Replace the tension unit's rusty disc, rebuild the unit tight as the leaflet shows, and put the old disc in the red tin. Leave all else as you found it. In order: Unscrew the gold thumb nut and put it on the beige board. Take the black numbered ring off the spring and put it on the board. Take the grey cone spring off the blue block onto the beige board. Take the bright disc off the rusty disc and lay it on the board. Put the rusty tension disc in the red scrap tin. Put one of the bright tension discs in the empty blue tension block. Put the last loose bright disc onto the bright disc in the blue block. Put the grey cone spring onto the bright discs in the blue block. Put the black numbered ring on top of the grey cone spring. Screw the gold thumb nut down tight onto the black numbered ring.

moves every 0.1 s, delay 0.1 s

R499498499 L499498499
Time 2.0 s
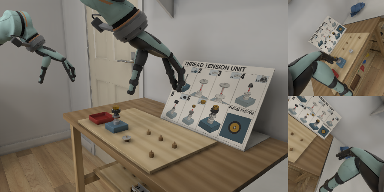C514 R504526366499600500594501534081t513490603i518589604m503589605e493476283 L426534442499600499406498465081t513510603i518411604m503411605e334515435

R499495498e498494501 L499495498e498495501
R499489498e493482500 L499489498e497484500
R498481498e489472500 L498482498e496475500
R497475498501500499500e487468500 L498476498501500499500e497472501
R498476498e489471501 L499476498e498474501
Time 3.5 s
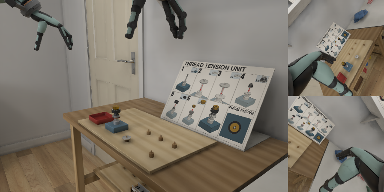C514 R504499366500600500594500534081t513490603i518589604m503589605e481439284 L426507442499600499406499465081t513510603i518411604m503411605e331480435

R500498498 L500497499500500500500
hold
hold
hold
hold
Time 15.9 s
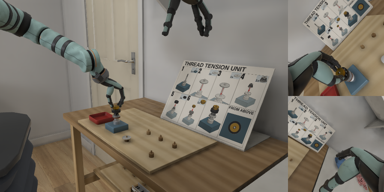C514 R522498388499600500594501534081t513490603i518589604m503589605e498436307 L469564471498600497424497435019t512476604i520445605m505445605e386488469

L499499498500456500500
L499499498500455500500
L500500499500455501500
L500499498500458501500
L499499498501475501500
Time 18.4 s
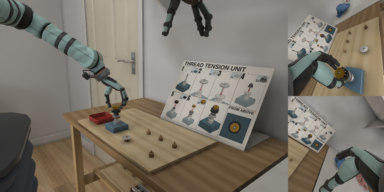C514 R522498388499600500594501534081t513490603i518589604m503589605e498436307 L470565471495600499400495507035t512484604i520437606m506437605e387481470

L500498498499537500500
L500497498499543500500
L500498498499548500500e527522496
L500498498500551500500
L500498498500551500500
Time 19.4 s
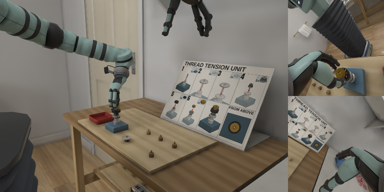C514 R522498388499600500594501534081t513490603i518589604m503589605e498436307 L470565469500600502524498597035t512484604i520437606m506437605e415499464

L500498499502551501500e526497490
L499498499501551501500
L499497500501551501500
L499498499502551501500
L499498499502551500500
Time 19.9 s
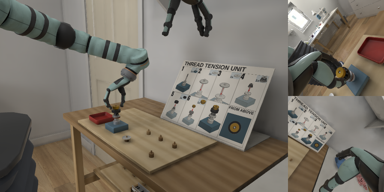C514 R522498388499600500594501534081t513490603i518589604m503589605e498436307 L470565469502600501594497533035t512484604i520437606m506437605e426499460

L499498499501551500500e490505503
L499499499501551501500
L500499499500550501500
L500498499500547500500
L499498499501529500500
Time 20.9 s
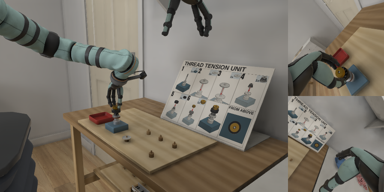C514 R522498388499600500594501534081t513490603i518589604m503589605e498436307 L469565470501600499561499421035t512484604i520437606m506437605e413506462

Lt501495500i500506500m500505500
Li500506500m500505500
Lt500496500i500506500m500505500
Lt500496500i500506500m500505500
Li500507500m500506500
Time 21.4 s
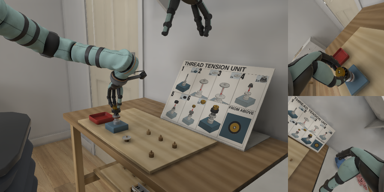C514 R522498388499600500594501534081t513490603i518589604m503589605e498436307 L469565470502600499561499421025t513480604i520444606m506442605e413506462

Lt500496500i499501499m500506500
Lt500496499i499504499m500502499
Lt501491498i498506498m499504498
L500498498t501489497i499508498m499505497
L500498498499498500500t500492498i499507498m500504498
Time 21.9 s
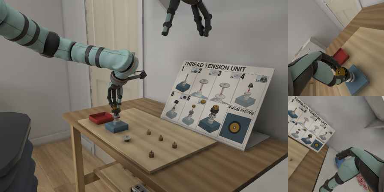C514 R522498388499600500594501534081t513490603i518589604m503589605e498436307 L469565470501600499561499421020t513478604i520445606m505445606e413506462

L499498498499483499500t500492498m500504498
L499498498500467500500t501490498i499508498m500505498
L500497498500460501500t501489497m500506498
R500499498 L500497498500457500500t502488497
L500497498500454500500
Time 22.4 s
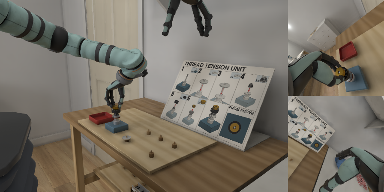C514 R522498388499600500594501534081t513490603i518589604m503589605e498436307 L469565469502600499592498461019t512477604i521446606m506445605e420501461

L499497498500452500500i498509497
L500497498500450500500
L500497499499449500500
L500497499499449500500
L500497499500449500500
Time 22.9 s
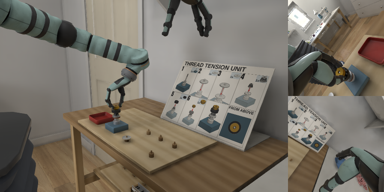C514 R522498388499600500594501534081t513490603i518589604m503589605e498436307 L470565469501600500585499553019t513477604i521446606m506446605e427497460

L499498499500449500500
L499498499500450500500
L499498499500450500500
L499498499500451500500
L498497499500450500500
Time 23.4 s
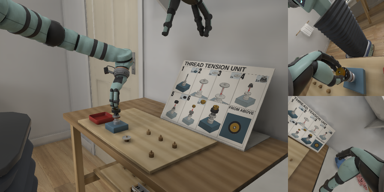C514 R522498388499600500594501534081t513490603i518589604m503589605e498436307 L471565469499600501502499600019t513477604i521446606m506446605e415496465

L498498500500449500500
L499498500500450499500
L498498499501452499500
L498498499501459500500
L499498499500466500500
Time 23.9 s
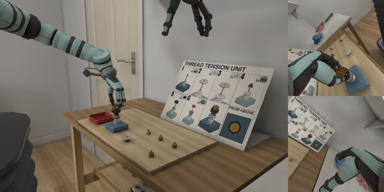C514 R522498388499600500594501534081t513490603i518589604m503589605e498436307 L471565471497600500420498560019t512477604i521446606m506446605e392490469

L499498499500472500500
L498498499501476500500
L498498499501478500500
L498498498500478500500
L498498498500478500500
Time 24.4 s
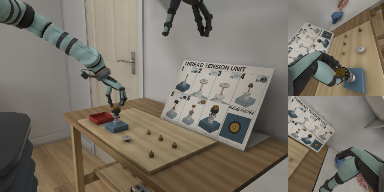C514 R522498388499600500594501534081t513490603i518589604m503589605e498436307 L470565471497600498401497512019t513477604i521446606m506446605e388480470

L498498498500478500500
L498498498500478500500
L499498498500477500500t503489497i497508498m499504498
L499498498501476500500t503488497m499505498
L499498498501475500500
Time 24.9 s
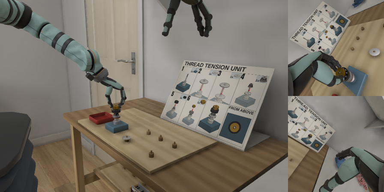C514 R522498388499600500594501534081t513490603i518589604m503589605e498436307 L470565471498600497405497469019t513477604i521446606m505446605e386480470

L499498499500472500500i498509497
L499498499500468501500
L499498498500462501500
L498498498500457500500
L498498498500455500500
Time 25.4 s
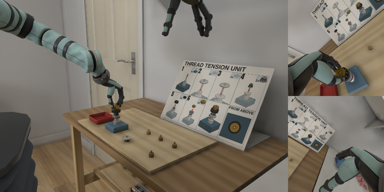C514 R522498388499600500594501534081t513490603i518589604m503589605e498436307 L469565471500600496442497419019t514477604i520446606m505446605e388489469

L499499498500455501500
L499499498500455501500
L499498498500459501500
L499498498500475501500t500487496m501503499
hold
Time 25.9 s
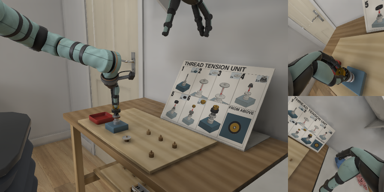C514 R522498388499600500594501534081t513490603i518589604m503589605e498436307 L469564471504600497517496402019t514478605i520446606m505447605e401501466

L499498498500499501500
hold
Lt501490497i499506498m500503499
L499499498500501500500t500497500i500502500m500501500
L499499498500502500500t500501500i500499500m500499500
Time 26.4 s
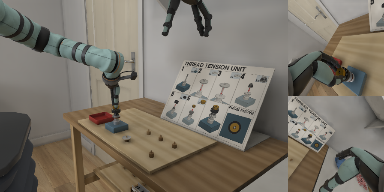C514 R522498388499600500594501534081t513490603i518589604m503589605e498436307 L469565471503600497520496402019t513478604i520446605m506446605e403501466

L499498498500503500500t500502500i500499500m500499500
L499499499500507500500t500502500i499498500m500498500
L499499499500524500500t500503500i499498500m500498500e485491505
L499498499500542500500t500505500i500493500m500493500
L499497499500550500500t500505500i500493499m500493500
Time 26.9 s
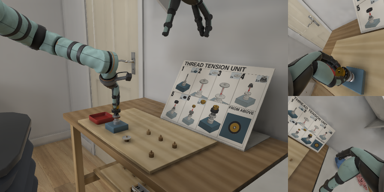C514 R522498388499600500594501534081t513490603i518589604m503589605e498436307 L469565471502600496493496400025t513481604i519442606m506443605e400499467

L499497499499552499500i500495499
L500498499499553499500
L500497499500552499500
L500498499499548499500
L499498499499543500500
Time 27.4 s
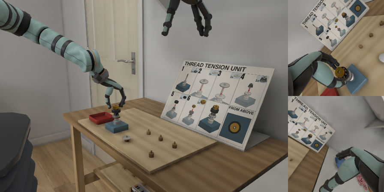C514 R522498388499600500594501534081t513490603i518589604m503589605e498436307 L469565471496600496413495451036t513485604i520437605m506437605e385487469

L500497500500536499500
L500497500499530499500
L500497500499527499500
L500497500500527499500
L500498499500530500500
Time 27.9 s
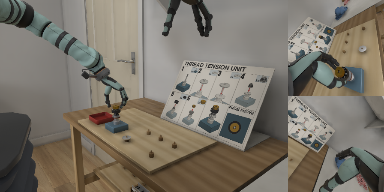C514 R522498388499600500594501534081t513490603i518589604m503589605e498436307 L470565471495600498401495512036t513485604i520437605m506437605e387480470

L500498498500535500500
L500498498499542499500e517522498
L500498498499548499500
L501497498499551499500
L500498498500552500500
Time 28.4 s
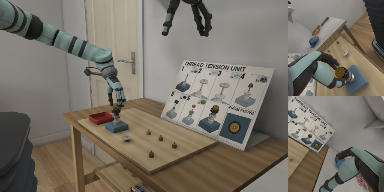C514 R522498388499600500594501534081t513490603i518589604m503589605e498436307 L470565470496600501439497579036t513485604i520437605m506437605e394490469

L500498498501551501500
L499498498501551501500
L499498498501552501500
L500498499501551501500e540501486
L500498499501551500500
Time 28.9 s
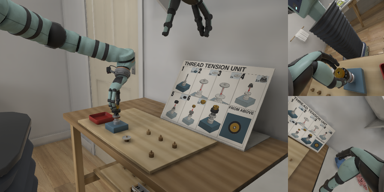C514 R522498388499600500594501534081t513490603i518589604m503589605e498436307 L470565469500600502533498595036t513485604i520437605m506437605e416498464

L499498499502552500500
L499497499502552501500
L499497499502551501500
L499497500501551500500
L499498500501551500500
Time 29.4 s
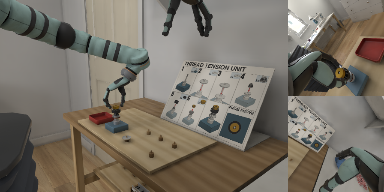C514 R522498388499600500594501534081t513490603i518589604m503589605e498436307 L469565469502600501597497524036t513485604i520437605m506437605e426498460

L499499499501551500500e490503503
L500498499501551500500
L499498499500551500500
L499499499500547500500
L499498499501528500500
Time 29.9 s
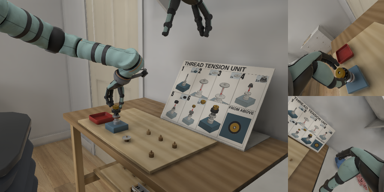C514 R522498388499600500594501534081t513490603i518589604m503589605e498436307 L469565470502600498573497432036t513485604i520437605m506437605e417502462

L499498498501509500500
hold
hold
hold
L499498499t500497500i500502500m500503500
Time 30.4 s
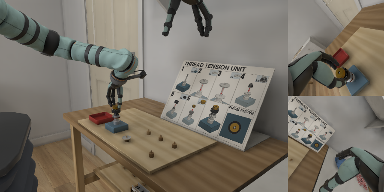C514 R522498388499600500594501534081t513490603i518589604m503589605e498436307 L469565470502600499561498421036t513485604i520437605m506437605e412505463

Lt500494500i500504500m500505500
hold
Lt500495500i500504500m500505500
Lt500496500i500504500m500505500
Lt500501500m500505500
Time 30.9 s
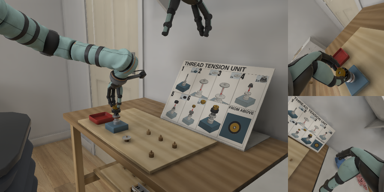C514 R522498388499600500594501534081t513490603i518589604m503589605e498436307 L468565470502600499561498421026t513480605i519441605m506443605e412505463

Li500504500m500505500
Lm500501500
L499498499500497500500i500504501
L499498498500483500500m500499500
L500499497500467500500i500505500
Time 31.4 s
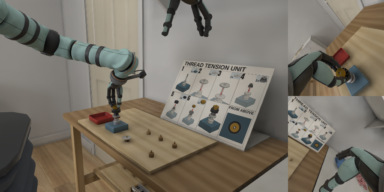C514 R522498388499600500594501534081t513490603i518589604m503589605e498436307 L468565470502600499566498425023t513481605i520446606m506446605e413504463

L500498498500460500500t500495499i500502499m500502499
L500497498500457500500t500490498i500504498m500505498
L500498497499454500500t501486496i499506497m499508497
L500497498500452500500t501487497i499507498
L500497498500451500500
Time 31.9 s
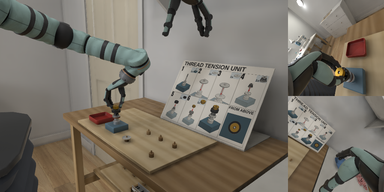C514 R522498388499600500594501534081t513490603i518589604m503589605e498436307 L469565469502600500600498498019t513478604i520446605m505446605e424498461

L500497498500449500500
L500497498500449500500t502488497
L500497498500449500500
L500497498500449500500
L500498498500450500500t501489498
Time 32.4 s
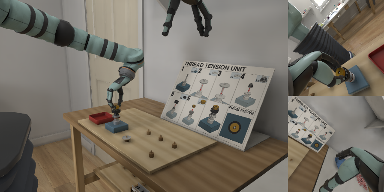C514 R522498388499600500594501534081t513490603i518589604m503589605e498436307 L470565469500600502556498583019t513478604i521447606m505447605e424496461

L500497499500451499500t500492498i498506498m500504498
L500497499500451499500m500504499
L500498499500450500500t500491498
L500498500500449500500t500489498i499507498
L500498500500450500500t501487497m500505498
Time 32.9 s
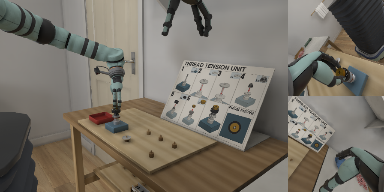C514 R522498388499600500594501534081t513490603i518589604m503589605e498436307 L471565470497600501463498593019t513479604i520447605m505448605e405494467

L499498500500452500500i499508498
L499498500500458499500m500506498
L499498499501466500500
L499498499501472500500
L499498499500476500500
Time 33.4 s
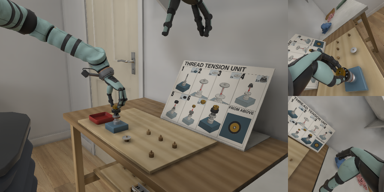C514 R522498388499600500594501534081t513490603i518589604m503589605e498436307 L471565471496600499407496538019t513478604i521447606m505448605e389485470

L499498499500477500500
L499498499500477500500
L499498499500478500500
L499498499500478500500
L498498499500477500500t500491498i498506498m500503498
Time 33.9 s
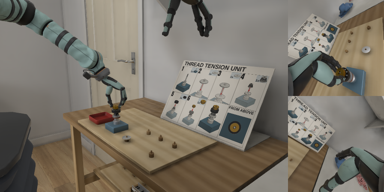C514 R522498388499600500594501534081t513490603i518589604m503589605e498436307 L471564471496600497400496495019t513478604i521447606m505448605e389477470

L498498499500477500500m500504498
L499498499500477500500t501491498
L499498499501475500500t502490497i499507497m500505498
L499498499501471500500t501491498i499507498
L499499499500467500500
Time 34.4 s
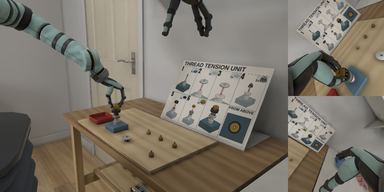C514 R522498388499600500594501534081t513490603i518589604m503589605e498436307 L470564471498600496413496450019t512478604i520447605m505447605e386482470

L499499499500462500500t501489497
L498498499500457500500t502488497i498508498m500505498
L498498499500455500500t502487496
L499499499500455501500i498508497
L499499498499456501500
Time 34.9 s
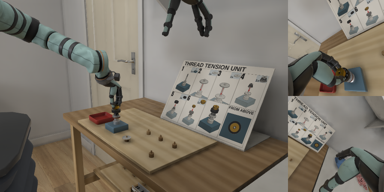C514 R522498388499600500594501534081t513490603i518589604m503589605e498436307 L469564471502600495473496404019t513479604i520447606m505448605e393493469

L498498498500459501500
L499498498500475501500
Lt501488497i499506498m500503499
L499498498500498500500t501490498i499505499
hold
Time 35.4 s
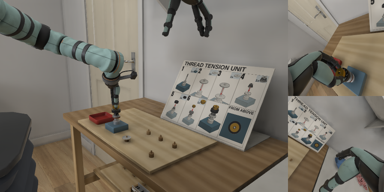C514 R522498388499600500594501534081t513490603i518589604m503589605e498436307 L469564471504600496521495402019t512479604i520447605m505448605e403499466

hold
L499498498500501500500t501493499i499504499m500502500
L499498498500502500500t500498500i500502500m500501500
L499499499500503500500t500501500i500499500m500500499
L499499499500508500500t500501500m500499500
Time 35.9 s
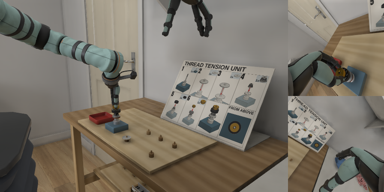C514 R522498388499600500594501534081t513490603i518589604m503589605e498436307 L469564471504600496519495402020t512479604i520446606m505447605e403499466

L499499498500525500500t500502500i500498500m500498500e485492504
L499499499500542500500t500502499i500497499m500497500
L500498499500550500500t500506500i500493500m500492500
L500497499500552500500t500504500i500492500m500491500
L500497499500552499500i500494500m500493500
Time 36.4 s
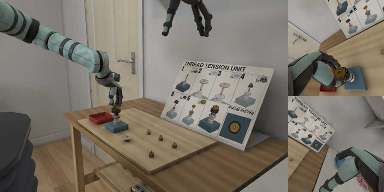C514 R522498388499600500594501534081t513490603i518589604m503589605e498436307 L469565471499600495455495411030t512484604i520441605m505442605e393493469

L500498499499552499500
L499498498499548500500
L500497499499543499500
L500497500499536499500
L500497500500529499500t501499500
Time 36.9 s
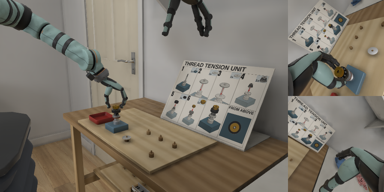C514 R522498388499600500594501534081t513490603i518589604m503589605e498436307 L470565471495600497402494480036t512485604i520437605m505436605e386482470

L500498500500526499500e509495501
L500498500500526499500
L500497499500530500500
L500497497500535500500
L500498497499542499500
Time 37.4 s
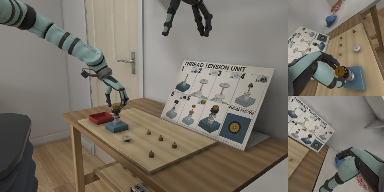C514 R522498388499600500594501534081t513490603i518589604m503589605e498436307 L470565471494600500406494535036t513484604i520436605m505436605e389481470

L500498498499548500500
L500498498500550500500e536520496
L500498498500551500500
L500498498500552501500
L499499498501552501500
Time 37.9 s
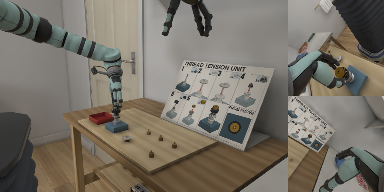C514 R522498388499600500594501534081t513490603i518589604m503589605e498436307 L471565470497600502472497596036t513484604i520436605m505436605e402493468

L499498499501552501500
L499498499501552501500
L499498499502552501500
L500498499502552501500e526499489
L500498499502552501500
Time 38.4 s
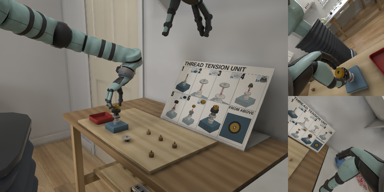C514 R522498388499600500594501534081t513490603i518589604m503589605e498436307 L470565469501600503566497575036t513484604i520436605m505436605e422498462

L499498499501552501500
L499498500501552501500
L499498500502551500500
L499498499501551500500
L499498499501551500500
